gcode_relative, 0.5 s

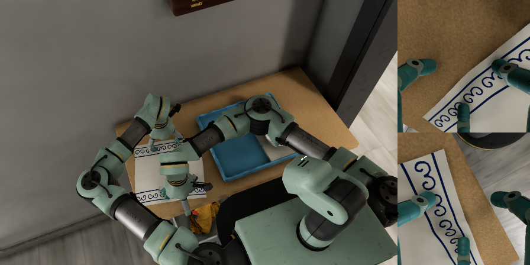R 327 210 16, -3 1 -100, -50 87 2, 78, tips 0 -47 147, 40 23 147, -41 24 147. L 567 203 19, 16 0 -99, -49 -87 -8, 77, tips 0 47 147, 40 -23 147, -40 -23 147. Base. Camera -74 246 1006, 53 -15 -84, -35 -94 -5

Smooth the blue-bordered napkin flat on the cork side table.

T1 G91 G1 X1.1 Y-13.9 Z-0.3 A0.0 B0.0 C0.0 S78.5
T1 M100 (middle) 1.9 -1.1 -0.7
T2 G91 G1 X0.0 Y0.0 Z0.0 A0.0 B0.0 C0.0 S78.8
T2 M100 (middle) -1.2 -0.1 -0.5
